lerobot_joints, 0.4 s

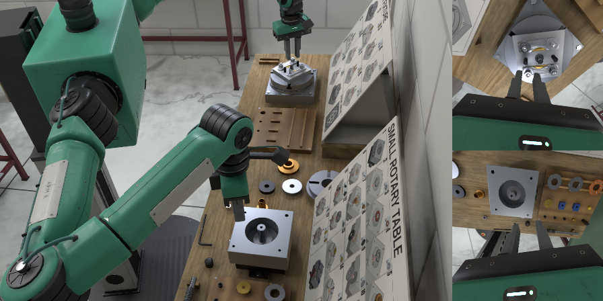R joints 108 90 -94 131 -81 100 -139, 377 -421 204, 0 0 -100, 3 -100 0, 30. L joints 99 51 -104 102 -86 82 -27, 588 280 115, 0 1 -100, -97 -23 0, 20. Torso joints 638. Base. Camera 410 -1024 906, -5 74 -67, 99 -4 -12
{"right_j1.pos": 107.8, "right_j2.pos": 89.7, "right_j3.pos": -93.9, "right_j4.pos": 131.1, "right_j5.pos": -80.8, "right_j6.pos": 100.3, "right_j7.pos": -139.4, "right_grip.pos": 27, "left_j1.pos": 99.0, "left_j2.pos": 50.9, "left_j3.pos": -104.0, "left_j4.pos": 102.3, "left_j5.pos": -86.5, "left_j6.pos": 82.1, "left_j7.pos": -26.5, "left_grip.pos": 18, "t1.pos": 638.1, "forward.pos": 0.0, "left.pos": 0.0, "turn_left.pos": 0.0}

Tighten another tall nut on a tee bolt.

{"right_j1.pos": 107.8, "right_j2.pos": 89.7, "right_j3.pos": -93.9, "right_j4.pos": 131.1, "right_j5.pos": -80.7, "right_j6.pos": 100.4, "right_j7.pos": -139.4, "right_grip.pos": 27, "left_j1.pos": 99.6, "left_j2.pos": 50.8, "left_j3.pos": -104.8, "left_j4.pos": 102.2, "left_j5.pos": -85.7, "left_j6.pos": 81.9, "left_j7.pos": 27.6, "left_grip.pos": 18, "t1.pos": 637.7, "forward.pos": 0.2, "left.pos": -0.1, "turn_left.pos": 0.0}
